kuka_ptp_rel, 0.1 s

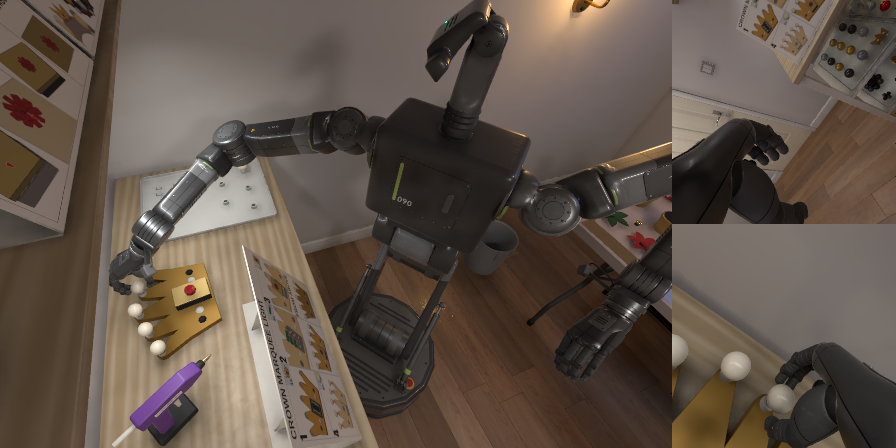R joints 40 67 -53 73 45 -51 56, 490 -586 59, -1 0 -100, 77 -64 -1, 38, tips 15 20 125, 24 73 126, 6 73 125, -10 40 64, -22 40 57. L joints 39 138 -114 139 57 26 -30, 113 434 162, 36 27 -89, -77 63 -11, 60, tips 15 -9 124, 21 -84 125, 4 -84 125, -12 -85 122, -27 -84 111. Torso joints 373. Base. Camera 632 90 896, -58 -31 -75, -53 85 5

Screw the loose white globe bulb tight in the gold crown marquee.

R: PTP_REL {A1 0.05, A2 0.54, A3 -0.17, A4 -1.87, A5 8.25, A6 3.53, A7 -12.78}
R: GRIP(38.2)
R: SET_ring({ring_x 0.1, ring_y -0.1, ring_z 1.4})
